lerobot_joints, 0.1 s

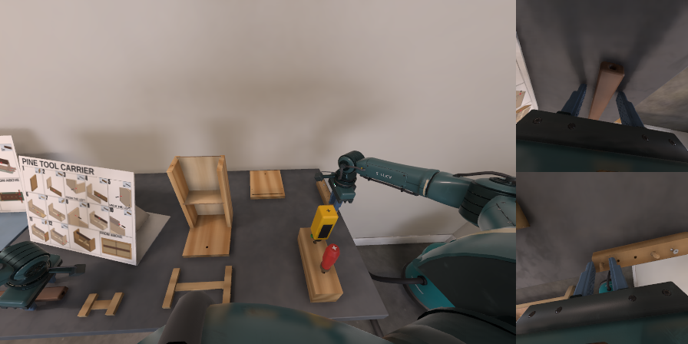R joints 54 62 -72 77 -103 72 -60, 464 -443 46, 0 0 -100, 97 -26 0, 26. L joints 62 62 -96 84 50 -68 115, 453 500 19, 11 45 -88, -97 23 0, 55. Torso joints 484. Base. Head -17 40. Camera 110 -25 601, 73 -23 -64, -30 -96 0
{"right_j1.pos": 53.8, "right_j2.pos": 62.3, "right_j3.pos": -72.1, "right_j4.pos": 77.3, "right_j5.pos": -103.0, "right_j6.pos": 72.3, "right_j7.pos": -60.4, "right_grip.pos": 23, "left_j1.pos": 62.5, "left_j2.pos": 62.4, "left_j3.pos": -96.1, "left_j4.pos": 83.6, "left_j5.pos": 49.8, "left_j6.pos": -67.6, "left_j7.pos": 115.2, "left_grip.pos": 50, "t1.pos": 484.1, "forward.pos": 0.0, "left.pos": 0.0, "turn_left.pos": 0.0, "pan.pos": -17.2, "tilt.pos": 40.1}

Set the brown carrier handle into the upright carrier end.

{"right_j1.pos": 53.8, "right_j2.pos": 62.3, "right_j3.pos": -72.1, "right_j4.pos": 77.4, "right_j5.pos": -103.0, "right_j6.pos": 72.3, "right_j7.pos": -60.4, "right_grip.pos": 0, "left_j1.pos": 62.5, "left_j2.pos": 62.4, "left_j3.pos": -96.1, "left_j4.pos": 83.6, "left_j5.pos": 49.8, "left_j6.pos": -67.6, "left_j7.pos": 115.2, "left_grip.pos": 13, "t1.pos": 484.1, "forward.pos": -0.3, "left.pos": 0.1, "turn_left.pos": 0.0, "pan.pos": -17.0, "tilt.pos": 40.0}
